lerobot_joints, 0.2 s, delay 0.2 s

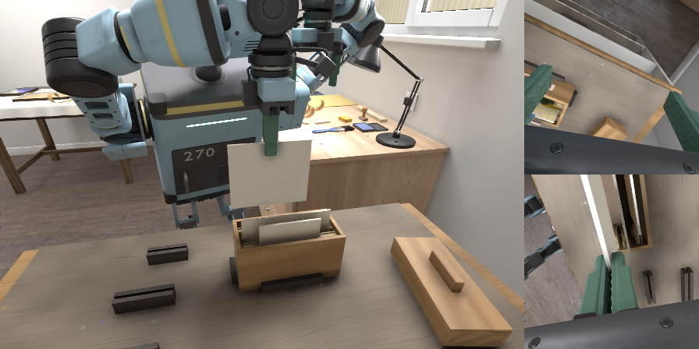R joints 150 7 -95 71 -58 100 -11, 489 0 287, 0 0 -100, 97 -24 0, 3. L joints 6 133 69 115 -35 101 -115, 298 213 349, 0 0 -100, 0 100 0, 110. Torso joints 411. Base. Camera 888 -198 473, -80 37 -48, 42 91 0
{"right_j1.pos": 149.8, "right_j2.pos": 6.7, "right_j3.pos": -95.0, "right_j4.pos": 70.7, "right_j5.pos": -57.9, "right_j6.pos": 100.3, "right_j7.pos": -10.9, "right_grip.pos": 3, "left_j1.pos": 6.4, "left_j2.pos": 133.4, "left_j3.pos": 69.0, "left_j4.pos": 115.3, "left_j5.pos": -34.9, "left_j6.pos": 101.0, "left_j7.pos": -114.9, "left_grip.pos": 100, "t1.pos": 411.0, "forward.pos": 0.0, "left.pos": 0.0, "turn_left.pos": 0.0}

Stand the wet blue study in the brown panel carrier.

{"right_j1.pos": 147.1, "right_j2.pos": 2.8, "right_j3.pos": -97.2, "right_j4.pos": 70.7, "right_j5.pos": -59.2, "right_j6.pos": 95.3, "right_j7.pos": -9.0, "right_grip.pos": 0, "left_j1.pos": 6.4, "left_j2.pos": 133.4, "left_j3.pos": 69.0, "left_j4.pos": 115.3, "left_j5.pos": -34.9, "left_j6.pos": 101.0, "left_j7.pos": -114.8, "left_grip.pos": 100, "t1.pos": 411.1, "forward.pos": 0.0, "left.pos": 0.0, "turn_left.pos": 0.0}
